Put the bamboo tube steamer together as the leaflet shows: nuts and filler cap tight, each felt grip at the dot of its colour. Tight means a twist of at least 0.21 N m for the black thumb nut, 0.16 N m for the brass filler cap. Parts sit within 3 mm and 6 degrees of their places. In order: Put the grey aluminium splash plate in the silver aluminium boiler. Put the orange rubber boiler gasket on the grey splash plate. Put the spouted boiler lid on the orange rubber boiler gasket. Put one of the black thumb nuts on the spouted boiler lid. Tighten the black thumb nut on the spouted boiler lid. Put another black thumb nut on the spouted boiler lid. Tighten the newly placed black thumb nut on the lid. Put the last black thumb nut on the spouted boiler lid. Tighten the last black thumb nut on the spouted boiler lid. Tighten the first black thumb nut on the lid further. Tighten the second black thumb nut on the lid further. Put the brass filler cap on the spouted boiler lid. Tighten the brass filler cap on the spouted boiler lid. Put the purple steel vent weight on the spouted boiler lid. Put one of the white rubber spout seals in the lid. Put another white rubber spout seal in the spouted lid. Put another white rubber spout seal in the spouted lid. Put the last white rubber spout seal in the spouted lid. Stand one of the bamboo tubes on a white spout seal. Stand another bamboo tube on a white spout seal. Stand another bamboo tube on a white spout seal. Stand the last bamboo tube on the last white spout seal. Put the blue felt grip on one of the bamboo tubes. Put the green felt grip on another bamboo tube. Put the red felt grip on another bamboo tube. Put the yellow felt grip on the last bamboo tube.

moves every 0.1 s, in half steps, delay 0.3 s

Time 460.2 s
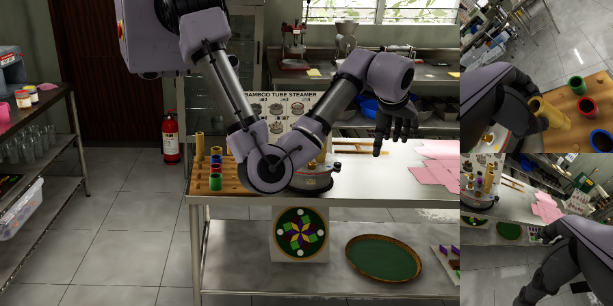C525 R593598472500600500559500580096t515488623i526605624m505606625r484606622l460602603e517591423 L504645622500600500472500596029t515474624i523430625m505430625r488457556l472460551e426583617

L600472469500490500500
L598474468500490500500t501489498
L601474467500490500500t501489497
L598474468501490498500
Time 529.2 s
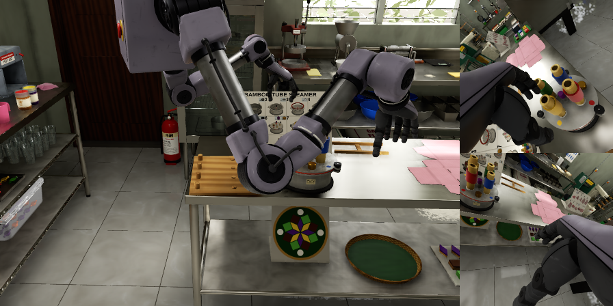C525 R593598472500600500559500581096t515488623i526605624m505606625r484606622l460602603e517591423 L548616618500600500400500502062t515492624i524415625m505415625r489460566l473462560e457600591

hold
hold
hold
hold
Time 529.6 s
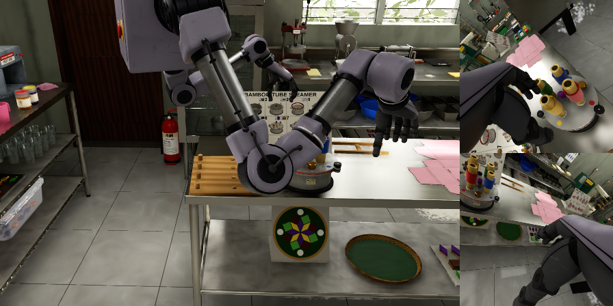C525 R593598472500600500559500581096t515488623i526605624m505606625r484606622l460602603e517591423 L548616618500600500400500502062t515492624i524415625m505415625r489460566l473462560e457600591

hold
hold
hold
hold
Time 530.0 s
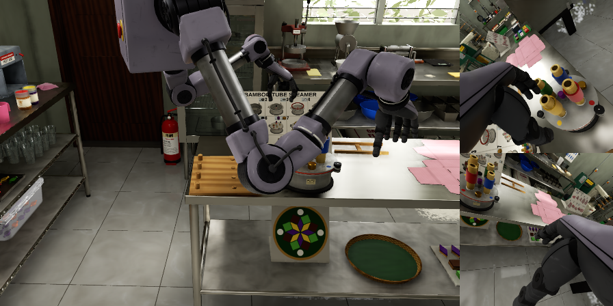C525 R593598472500600500559500581096t515488623i526605624m505606625r484606622l460602603e517591423 L548616618500600500400500502062t515492624i524415625m505415625r489460566l473462560e457600591

done
